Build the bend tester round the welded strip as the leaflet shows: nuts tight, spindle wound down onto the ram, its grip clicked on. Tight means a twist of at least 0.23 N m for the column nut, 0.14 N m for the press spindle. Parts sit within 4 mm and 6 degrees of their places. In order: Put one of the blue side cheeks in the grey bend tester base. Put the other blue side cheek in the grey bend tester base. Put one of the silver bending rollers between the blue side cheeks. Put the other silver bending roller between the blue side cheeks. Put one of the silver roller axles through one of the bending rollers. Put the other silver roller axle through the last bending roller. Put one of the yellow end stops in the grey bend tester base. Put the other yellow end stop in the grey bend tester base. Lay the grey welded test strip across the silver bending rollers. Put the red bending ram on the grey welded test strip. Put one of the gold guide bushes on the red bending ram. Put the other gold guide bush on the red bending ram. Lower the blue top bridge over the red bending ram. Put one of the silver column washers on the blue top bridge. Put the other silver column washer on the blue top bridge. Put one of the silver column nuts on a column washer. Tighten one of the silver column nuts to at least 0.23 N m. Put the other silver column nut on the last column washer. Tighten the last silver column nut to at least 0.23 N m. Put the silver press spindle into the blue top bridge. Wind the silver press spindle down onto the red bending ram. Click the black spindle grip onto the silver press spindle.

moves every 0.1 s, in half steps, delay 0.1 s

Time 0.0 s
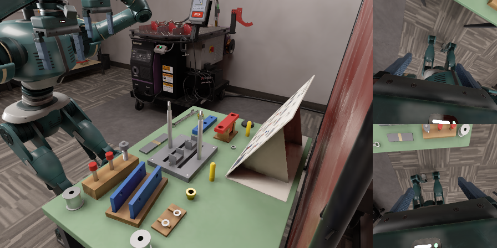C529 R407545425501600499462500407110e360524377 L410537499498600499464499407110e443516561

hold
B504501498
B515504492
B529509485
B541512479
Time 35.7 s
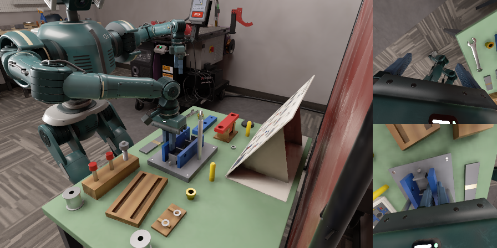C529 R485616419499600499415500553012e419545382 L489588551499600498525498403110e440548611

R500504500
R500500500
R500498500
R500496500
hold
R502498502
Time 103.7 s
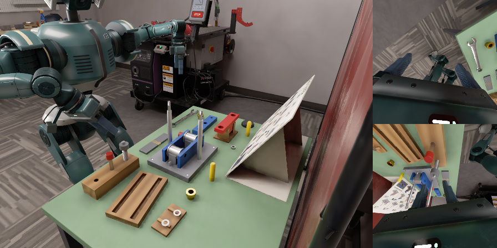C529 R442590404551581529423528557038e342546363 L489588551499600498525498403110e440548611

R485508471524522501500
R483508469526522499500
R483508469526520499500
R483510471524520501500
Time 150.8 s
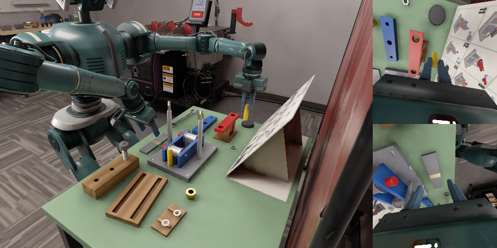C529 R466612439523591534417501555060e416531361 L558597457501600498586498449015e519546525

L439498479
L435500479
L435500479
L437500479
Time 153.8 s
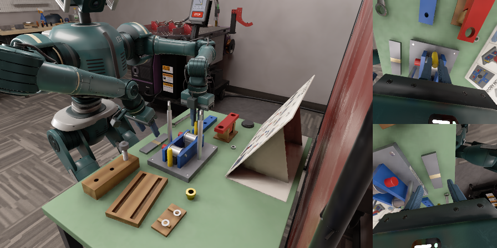C529 R466612439523591534417501555060e416531361 L511608438501600498586498449015e518552514

L500512500
L500508500
L500506500
hold
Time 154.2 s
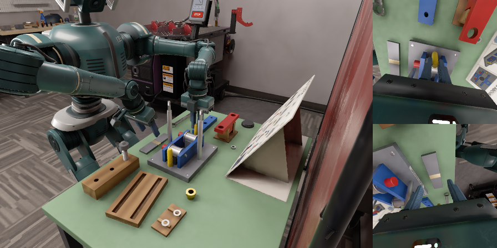C529 R466612439523591534417501555060e416531361 L511610439501600499586499449015e518553514

L500502498
hold
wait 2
L500504500
L500506500
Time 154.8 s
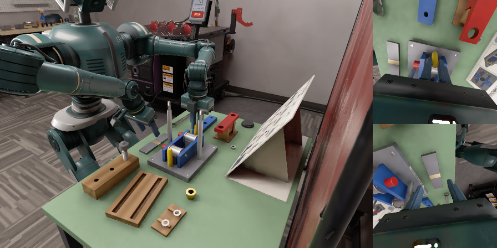C529 R466612439523591534417501555060e416531361 L511611439501600499586499449015e518553514

L500510498
L500514498
L500514498
L500514500
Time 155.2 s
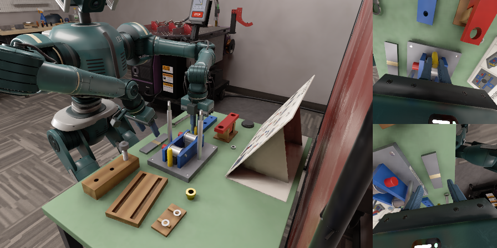C529 R466612440523591534417501555060e416531361 L511613438501600499586499449015e518554514

L500512500
L500516500
hold
hold
R502500500
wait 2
L500512500
L500508500
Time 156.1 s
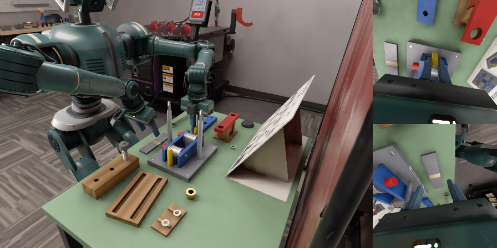C529 R466612440523591533417501555060e416531361 L511613439501600499586498449015e518555514

L500504500
L500502500500500502515
L500502498500500500507
hold
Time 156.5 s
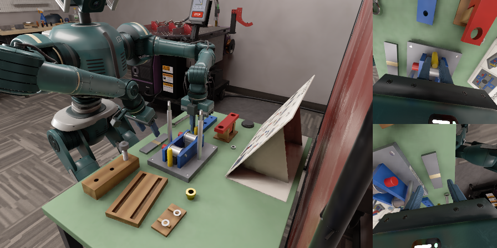C529 R466612440523591534417501555060e416531361 L511613438501600499586499449024e518555514

hold
L500498502
hold
hold
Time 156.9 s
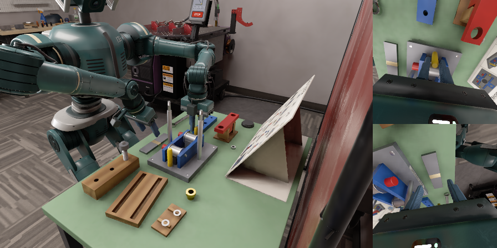C529 R466612440523591534417501555060e416531361 L511613438501600499586498449022e518555514

hold
R500504502 L500490500
R502506502500500500503 L500480500
R504510504 L500468500
R504514508500500500497 L504458502500500502504
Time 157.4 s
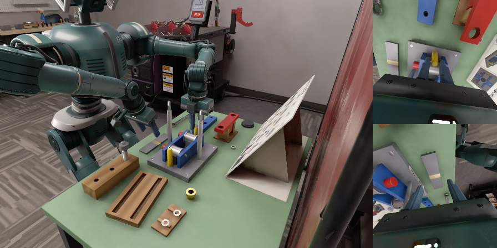C529 R466612440523591534417501555061e416532361 L511611438501600498586498449022e518553514

R506518510 L514460509
R506518510 L525468517500500500509
R506518510 L539482524
R506518510502500500497 L549494530500500500509
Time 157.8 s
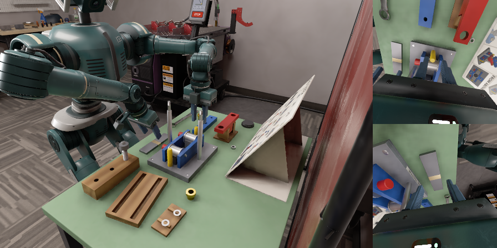C529 R468616442523591534417501555058e420535363 L515602441501600498586498449035e519549518

R508520510e516510509 L554500534
R506520508 L556500534500500500508
R504520508 L556500534
R504520508 L556500534500498500509
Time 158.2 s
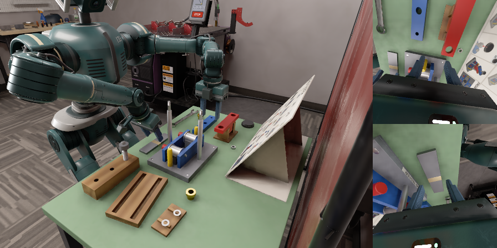C529 R469621444523591534417500555055e424538365 L527602449501600498586499449052e519549526

R506520506 L554504534
R504520506500500500503 L551506532500500500503
R502518504 L541512528
R502514504500500500496 L531516523
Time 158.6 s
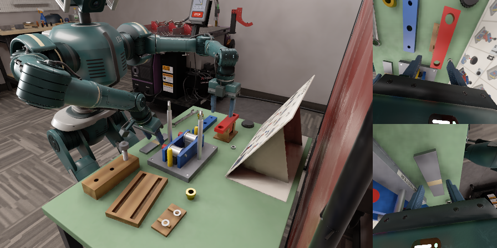C529 R470625445523591534417500555058e426541366 L539603456500600498586499449063e519550531

R502510502 L521516517
R500508502 L515512511
L508508508
R500502500 L504506504500500498504
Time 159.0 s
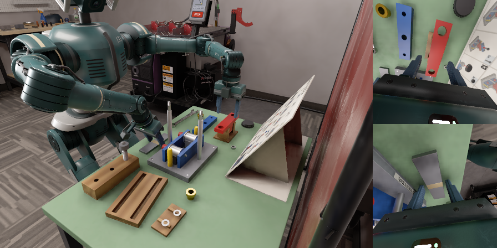C529 R470628446523591534417500555052e426543366 L543606459500600498586499449063e519551533

hold
L502500500500500500497
L502500500
hold
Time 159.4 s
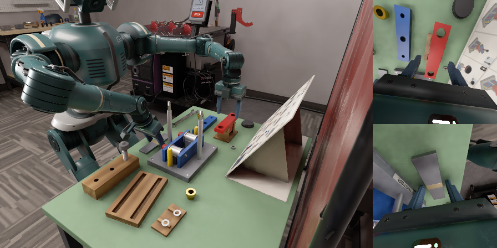C529 R470628446523591534417500555052e426543366 L544606460501600498586498449064e519551533

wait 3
R500502500500500500460
R500502500500500500460
R500502500500500500460
R502502500500500500461
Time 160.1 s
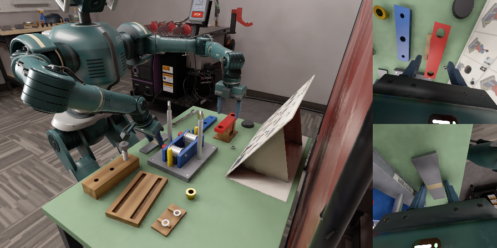C529 R470628446523591534417500555038e426543366 L544606459501600498586498449064e519551533

hold
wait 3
R502492500
R502482500
R500466502
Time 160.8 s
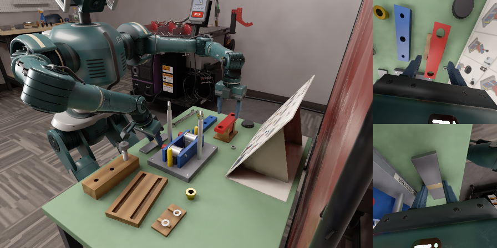C529 R471626446523591534417500555038e426542366 L544606459501600498586498449064e519551533

R500454500e494462500
R500444498
R500438498
R496442494
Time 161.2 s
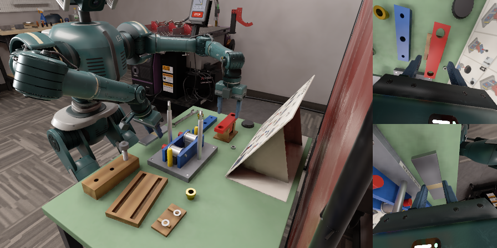C529 R470616446523591534417500555038e425535365 L544606459501600498586498449064e519551533

R493448488
R489454478
R487458471500498500500
R482464463
